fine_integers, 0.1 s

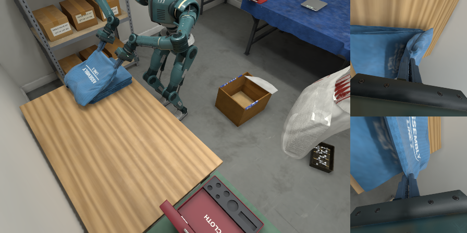R 528 -114 967, 70 -1 -72, 72 -4 70, 5. L 538 103 965, 69 -19 -70, 71 -1 70, 4. Base. Camera 985 1148 1871, -40 -45 -80, -74 67 0
52788,-11385,96707,18076,17331,7193,463,53772,10269,96518,17815,16251,5378,372,0,0,0

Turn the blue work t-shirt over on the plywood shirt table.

51351,-11287,95307,18068,17336,7197,0,52437,10252,95064,17811,16255,5386,0,12,-2,0
